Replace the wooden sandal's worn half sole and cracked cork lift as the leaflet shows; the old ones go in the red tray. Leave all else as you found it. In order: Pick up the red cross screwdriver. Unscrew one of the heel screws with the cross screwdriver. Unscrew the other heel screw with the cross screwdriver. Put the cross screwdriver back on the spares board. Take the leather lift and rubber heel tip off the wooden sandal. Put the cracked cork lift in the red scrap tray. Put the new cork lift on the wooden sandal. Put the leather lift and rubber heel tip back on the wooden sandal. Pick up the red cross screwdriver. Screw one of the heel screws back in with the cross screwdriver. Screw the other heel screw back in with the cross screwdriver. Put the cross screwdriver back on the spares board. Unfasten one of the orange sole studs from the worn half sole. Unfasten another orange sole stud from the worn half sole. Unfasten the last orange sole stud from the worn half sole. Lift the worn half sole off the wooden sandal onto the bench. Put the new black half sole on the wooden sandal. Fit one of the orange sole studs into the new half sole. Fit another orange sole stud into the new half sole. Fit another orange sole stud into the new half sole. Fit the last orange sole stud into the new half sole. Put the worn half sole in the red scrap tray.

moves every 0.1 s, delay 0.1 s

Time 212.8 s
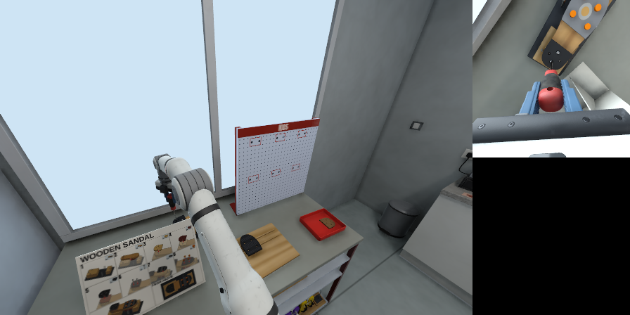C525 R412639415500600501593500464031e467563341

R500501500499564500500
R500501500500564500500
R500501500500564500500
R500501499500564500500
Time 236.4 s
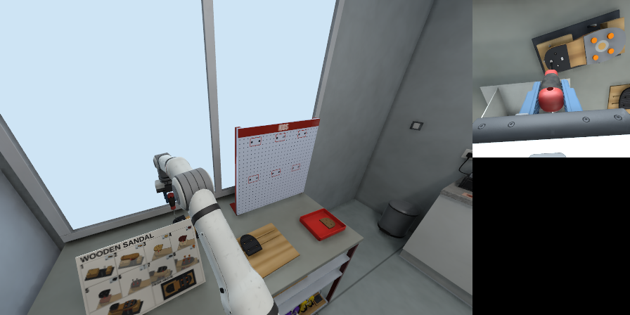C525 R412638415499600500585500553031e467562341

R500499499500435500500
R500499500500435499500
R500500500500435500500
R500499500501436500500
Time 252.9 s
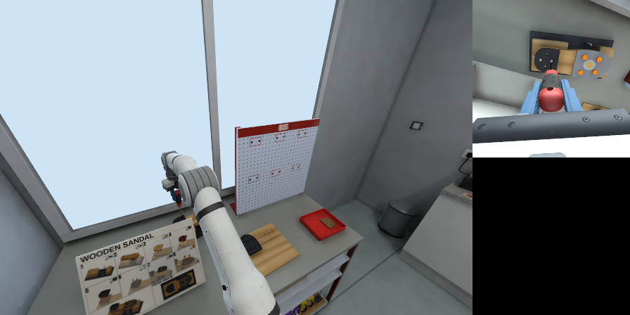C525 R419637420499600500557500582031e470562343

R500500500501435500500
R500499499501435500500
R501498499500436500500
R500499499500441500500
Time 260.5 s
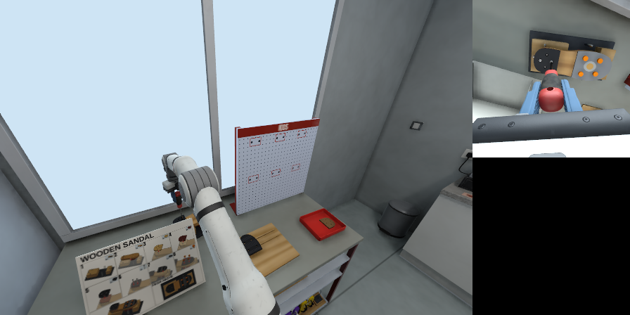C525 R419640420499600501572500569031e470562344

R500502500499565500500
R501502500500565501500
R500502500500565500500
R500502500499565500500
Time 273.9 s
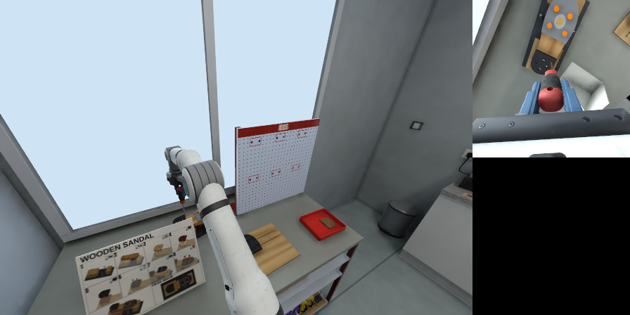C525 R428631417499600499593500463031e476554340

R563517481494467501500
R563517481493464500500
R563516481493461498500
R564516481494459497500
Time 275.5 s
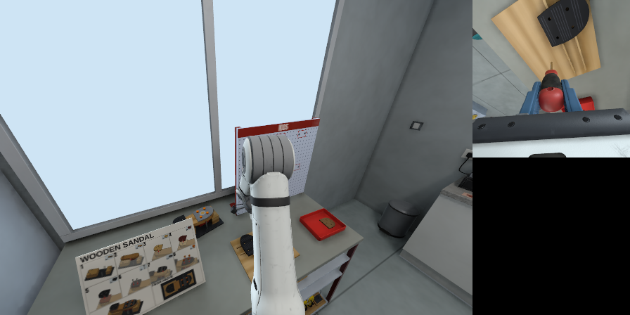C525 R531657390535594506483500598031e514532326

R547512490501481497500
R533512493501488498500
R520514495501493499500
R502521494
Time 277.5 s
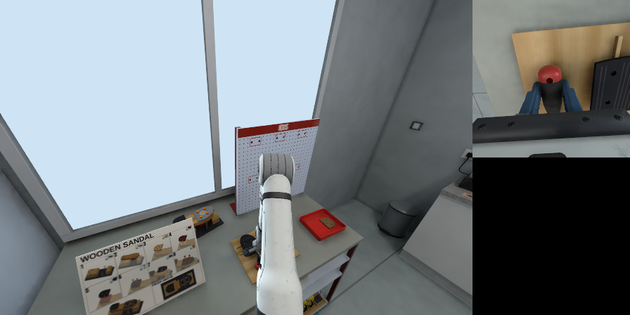C525 R528703372501600502453499588031e525553351

hold
hold
hold
R499503499
R499501499498501502515
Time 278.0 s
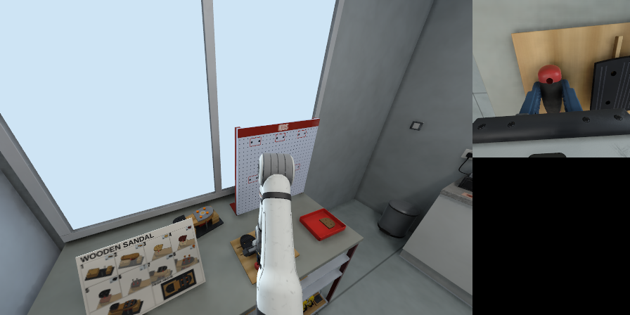C525 R528703372501600502453499588031e525553351

hold
hold
hold
R500498500
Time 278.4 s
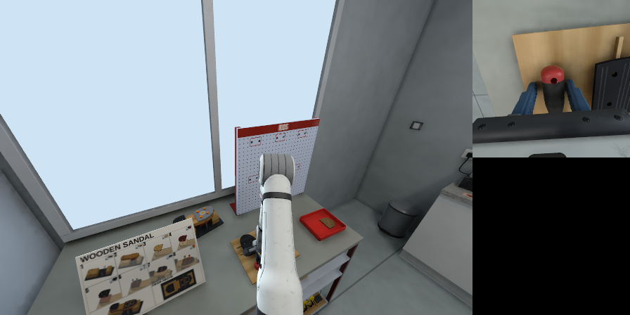C525 R528703372500600500453500589046e525554351

R500490500
R498480501500500500494
R491471507500499500500
R481469515
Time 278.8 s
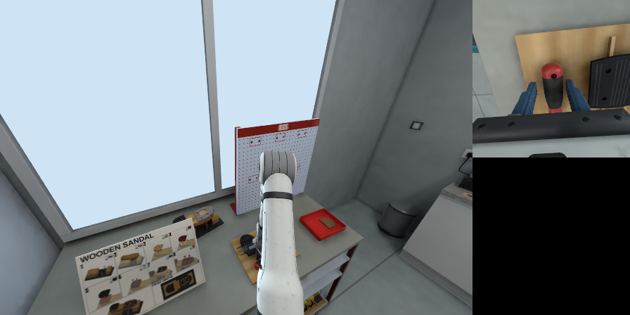C525 R527698372500600500454500589042e525551349

R468475527500498500500
R458482535500498500500
R452487540500498500500
R451487540500498500500
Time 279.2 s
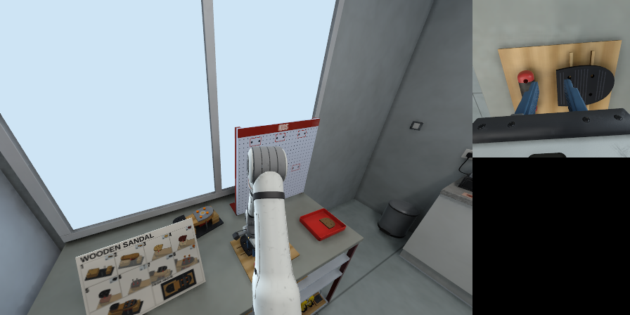C525 R514689383500600500451500587040e516545344

R451487539500498501500
R451487539500497501500
R452488540
R452488540500497500500
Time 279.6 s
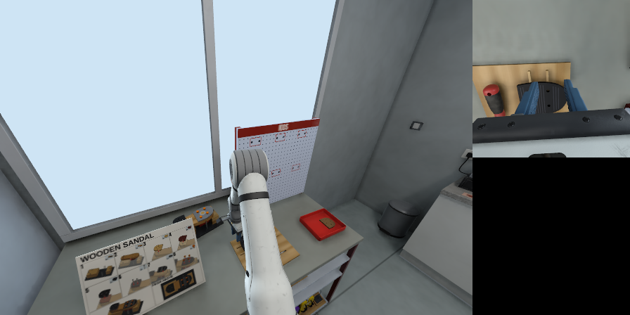C525 R494683399500600500448500586040e505548346

R452487540
R451487539501497501500
R451487539501497501500
R452488539
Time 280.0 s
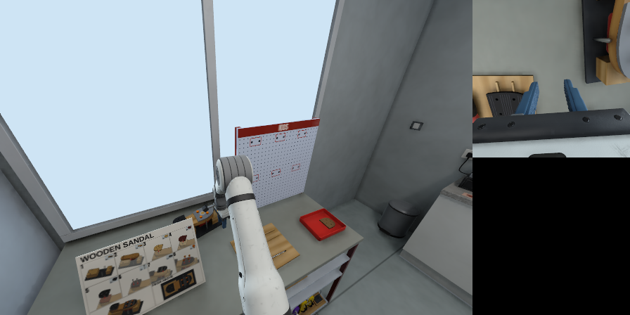C525 R474678415500600500445500584040e495555350

R452490540500498500500
R453491539
R457492534500498501500
R465493529
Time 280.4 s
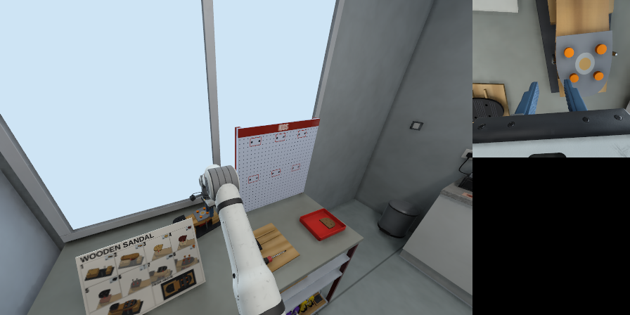C525 R455674431500600499443501582040e486567355

R475496521
R484497514501500500500
R492498506
hold
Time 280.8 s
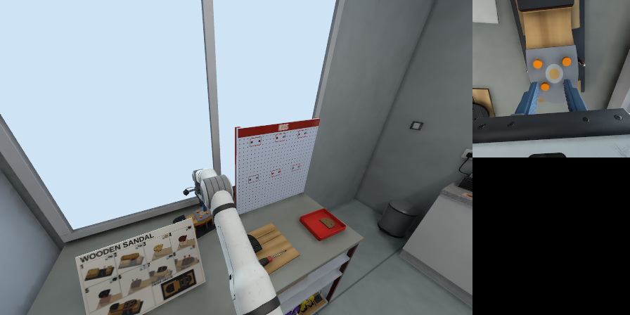C525 R446673438500600499442501582040e480579359

hold
hold
R495503501500500500490
R490506502
R483511504
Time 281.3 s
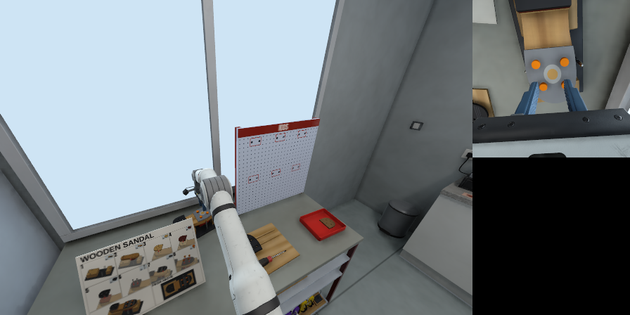C525 R445673439500600500442500582040e479580360

R481512504
R482511504
R488508502
R494508501
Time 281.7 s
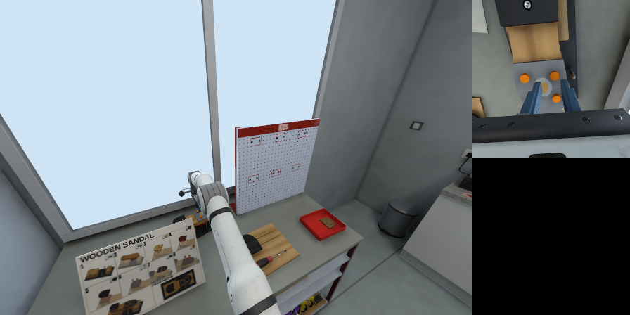C525 R438677440500600500442501582030e476588361

R498509500
R500511500
R500511501
R500507500
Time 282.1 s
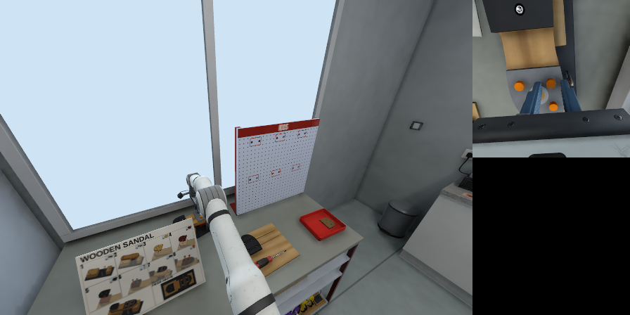C525 R436681440500600500442500582030e475591362

R500503500
R500502500501500500470
hold
hold
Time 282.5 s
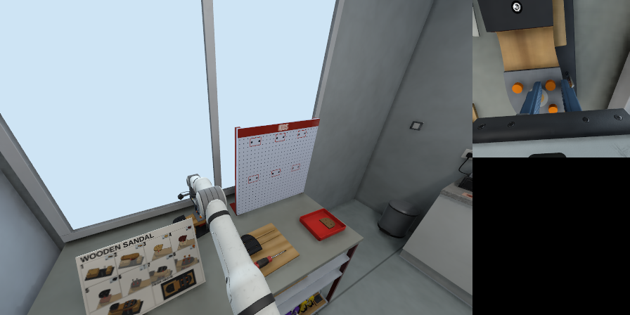C525 R436682441500600500442500582030e474592362

hold
hold
hold
hold
R500502500
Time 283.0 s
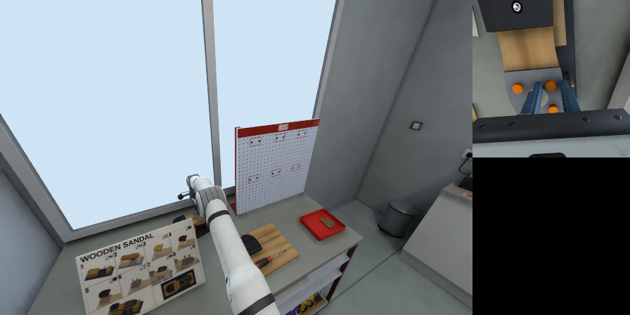C525 R436682441500600500442500582024e474592362

hold
hold
R500502499499500501500
R500502499498500503500
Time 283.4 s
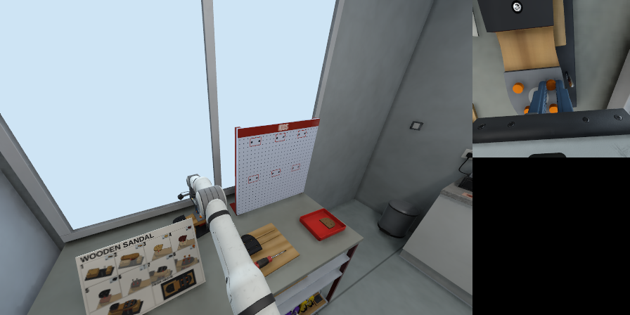C525 R436682441500600501442499582014e474592362

R500502499496500505500
hold
hold
R500501500
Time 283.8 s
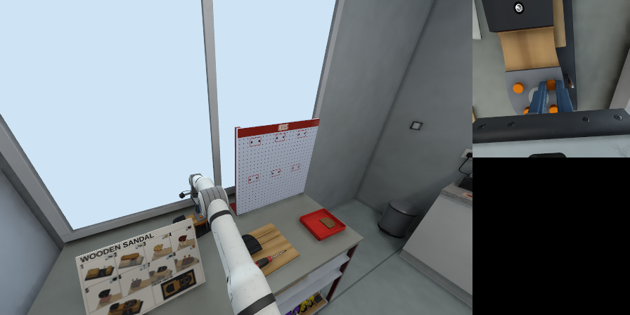C525 R436682441495600497442500582014e476593363

R500500500500499500516
hold
R501499499
R501499499
hold
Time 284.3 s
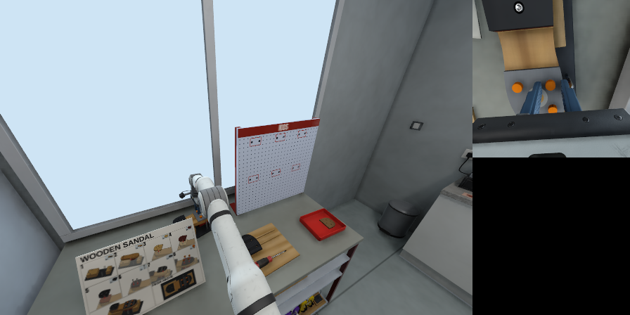C525 R436682441495600497442500581030e476592363

hold
hold
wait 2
R501492498
R504486494
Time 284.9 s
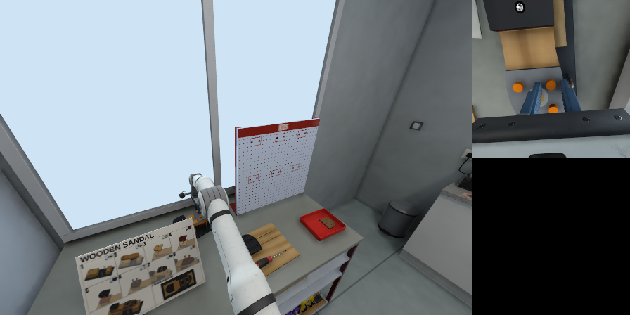C525 R436682440495600497442500581030e476592363

R511487483502500498500
R518495474502500496500
R517499474502500496500
R513500482
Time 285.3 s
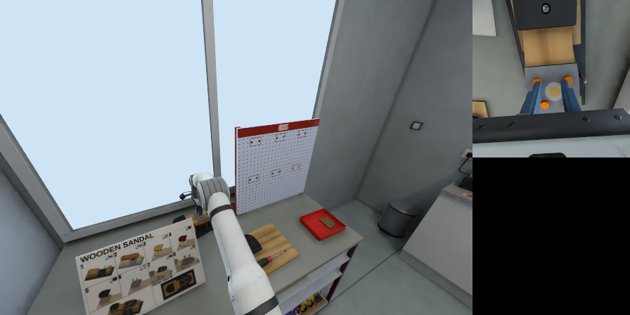C525 R441678433498600499442500581030e477580359

R507504491501500499500
R503508497
R500511499
R500512500
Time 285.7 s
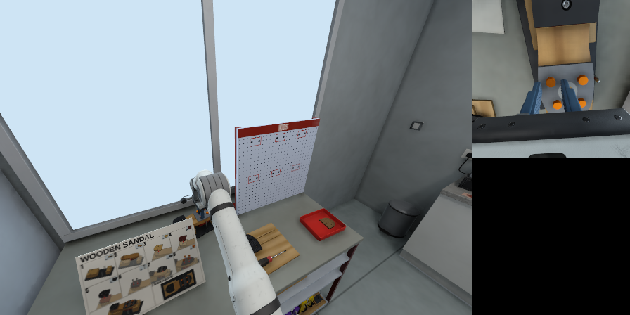C525 R444680430500600500442499581030e478575357

R500507500
hold
R500502500500500500470
hold
hold
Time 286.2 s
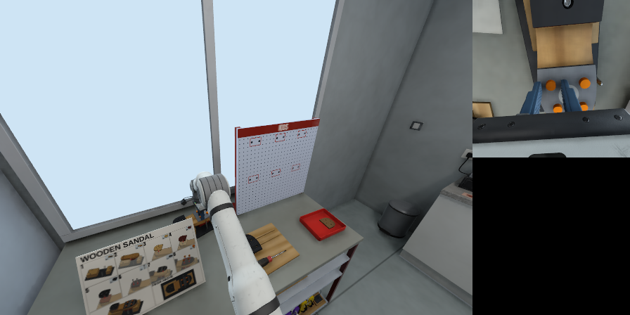C525 R444682430500600500442500581030e478576357

hold
hold
hold
R500502500499500501500
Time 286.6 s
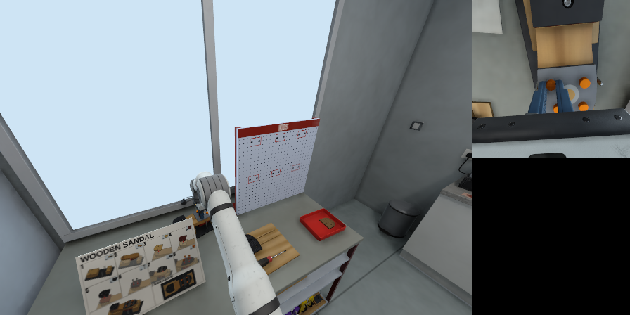C525 R444682430500600500442500581014e478576357

R500502500497500504500
R500502500496500505500
hold
R500502500
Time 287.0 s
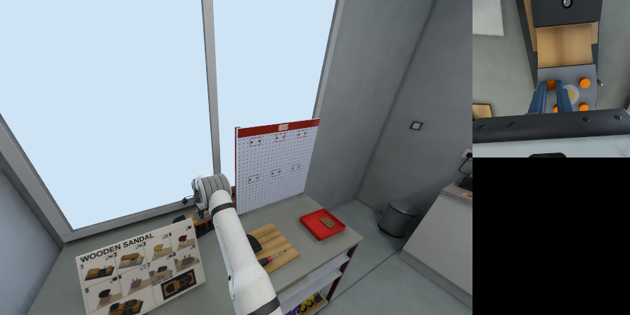C525 R444682430496600497442500581014e479577358

R500501500
R500500500500500500516
R500499500
hold
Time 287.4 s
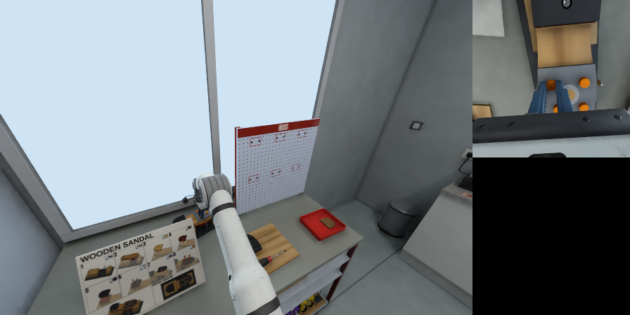C525 R444682430495600496442500581014e479577358

hold
hold
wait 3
R502492501
R505486504501500500500
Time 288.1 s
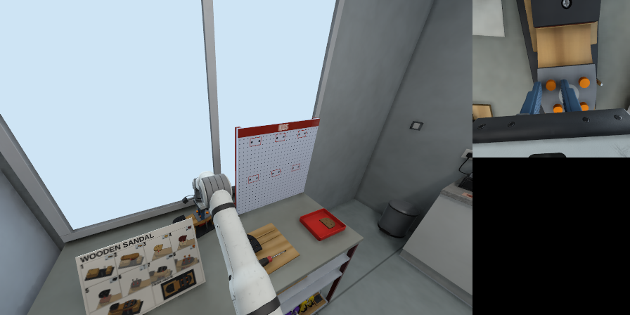C525 R444682430495600496442500581030e479577358

R513488513502500498500
R521495520502500496500
R520500520502500496500
R514501515502500498500
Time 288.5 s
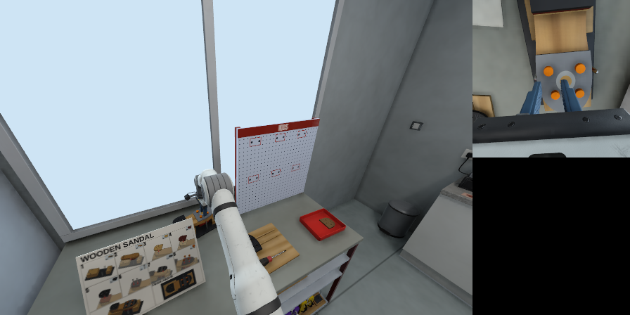C525 R448678435498600498442500581030e482577359

R507504507
R503508503
R500511500
R500511499
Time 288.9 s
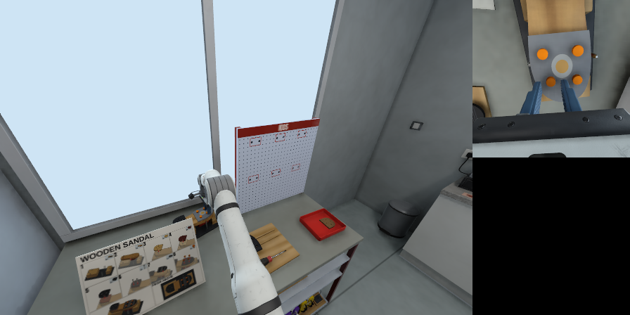C525 R452680439499600500442500581030e483580361

R500507499
hold
R500502500500500500470
hold
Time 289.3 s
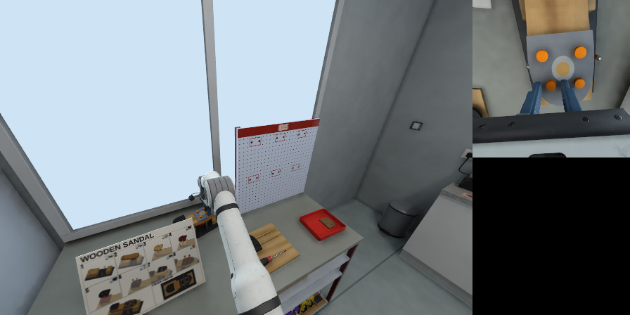C525 R452682439499600500442500581030e483581362

hold
hold
hold
hold
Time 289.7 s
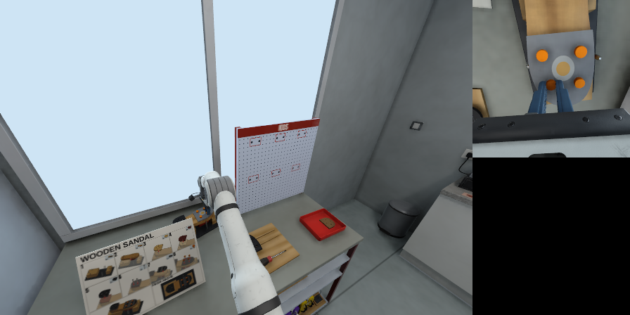C525 R452682439499600500442500581014e483581362

hold
R500502500498500502500
R500502500497500505500
R500502500497500505500
hold
R500501500
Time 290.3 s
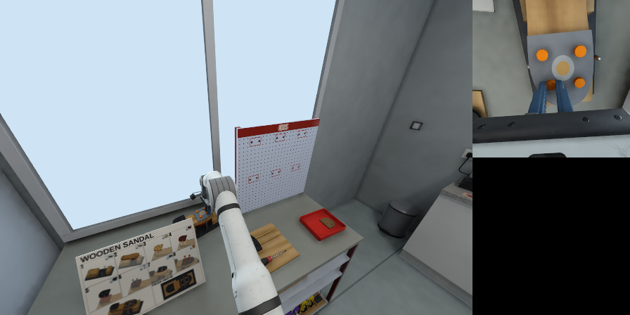C525 R452682439495600497442499581014e484582362

R500500500500500500516
hold
R500499500
hold
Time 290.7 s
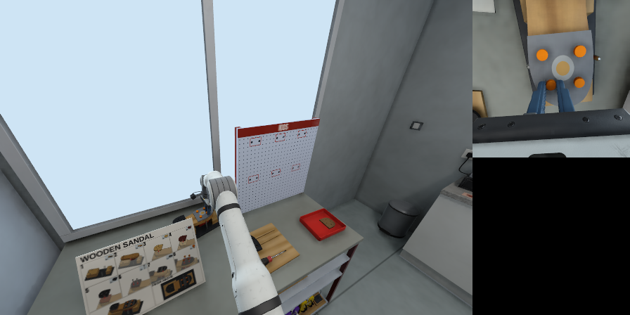C525 R452682438494600497442499581021e484582362

hold
hold
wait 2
R499493501
R497487504501500499500
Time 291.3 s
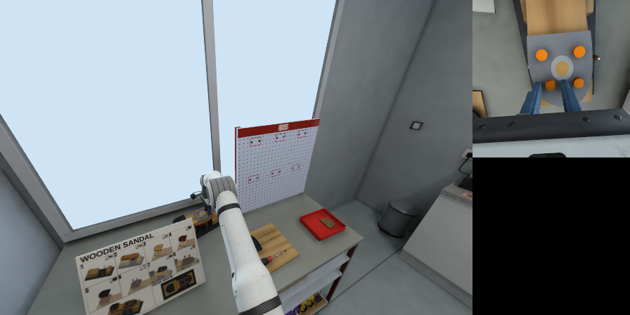C525 R452682438494600497442500581030e484582362

R491487513502501497500
R485494521502502496500
R484500521502501497500
R489502515502501498500
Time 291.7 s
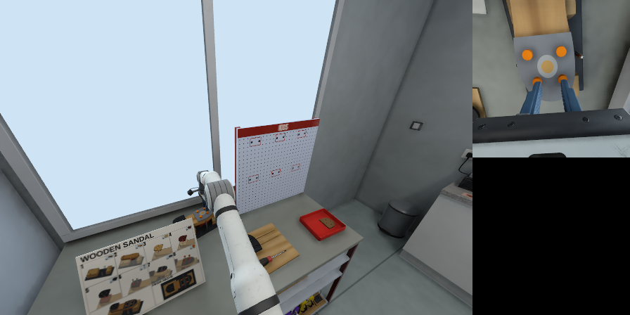C525 R448678444498600499443500582030e482586363

R495504507
R498508503
R500512501
R500511500500500500500
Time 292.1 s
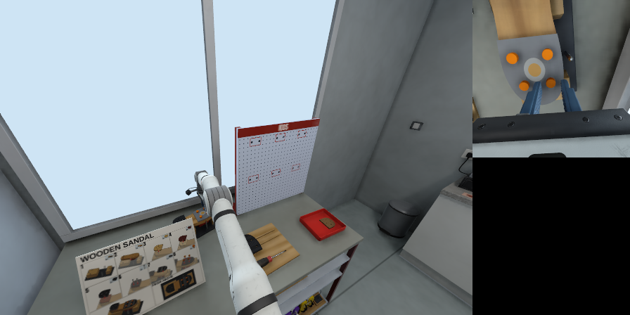C525 R446680447500600500444500583030e480593365

R500507499
hold
hold
R500502500500500500470
hold
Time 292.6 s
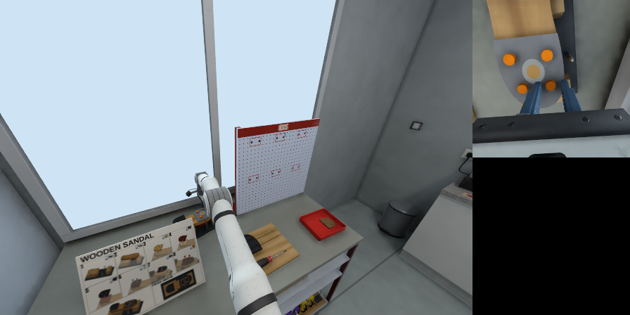C525 R446682447500600500444500583030e479595365

hold
hold
hold
hold
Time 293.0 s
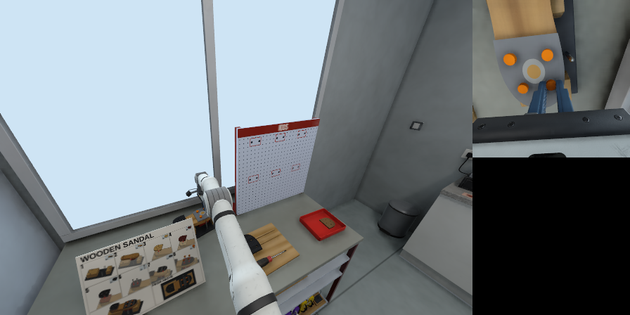C525 R446682447500600500444500583014e480595365

hold
R500502500498500503500
R500501500497500505500
R500501500497500505500
hold
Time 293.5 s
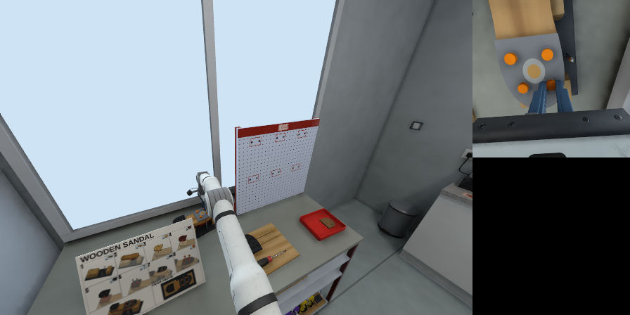C525 R446682447495600498444499583014e480596366

hold
R500500500500500500516
hold
R500499500
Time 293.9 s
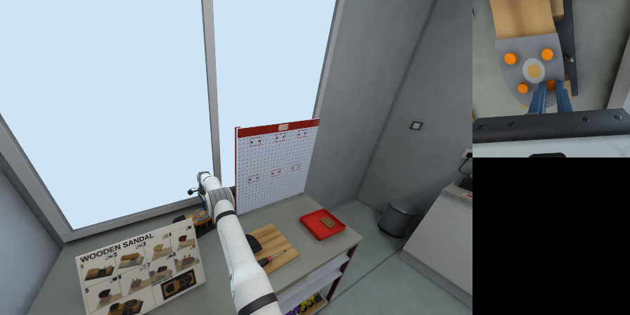C525 R446682447494600497444499583015e481596366

hold
R500499499
hold
hold
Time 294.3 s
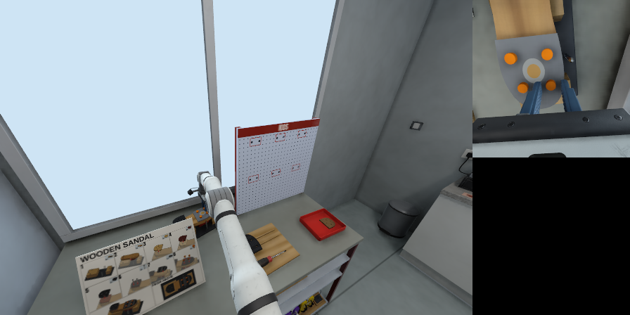C525 R446682447494600497444499583030e481596366

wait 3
R500494500
R500487498500500499540
R499480490501500497540
R497480480503499496540
